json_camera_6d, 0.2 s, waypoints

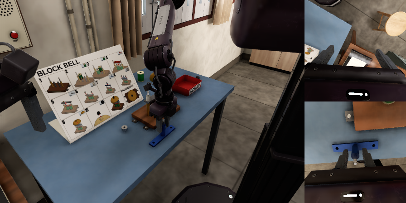R 43 98 769, 0 83 56, 65 -42 63, 37. L -219 73 295, 0 83 56, -29 53 -79, 110. Base. Camera 1382, 0 -83 -56
{"right": {"position": [0.043, 0.098, 0.769], "rotation": [-0.758, -0.363, 0.543, 0.653, -0.424, 0.628], "gripper": 0.037}, "left": {"position": [-0.219, 0.073, 0.295], "rotation": [0.956, 0.160, -0.247, -0.294, 0.533, -0.794], "gripper": 0.110}, "base": [0.000, 0.000, 0.000]}

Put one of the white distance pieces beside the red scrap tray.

{"right": {"position": [0.042, 0.071, 0.752], "rotation": [-0.758, -0.362, 0.543, 0.653, -0.425, 0.627], "gripper": 0.037}, "left": {"position": [-0.219, 0.073, 0.295], "rotation": [0.956, 0.160, -0.247, -0.294, 0.531, -0.794], "gripper": 0.110}, "base": [0.000, 0.000, 0.000]}
